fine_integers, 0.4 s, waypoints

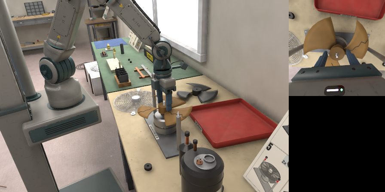R 387 -299 128, 0 0 -100, -9 -100 0, 62. Camera -35 -970 560, 40 80 -44, 87 -48 -8
38655,-29881,12840,31357,-1351,-15,6187

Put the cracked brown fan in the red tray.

38684,-29792,12832,31358,-1348,-16,3587
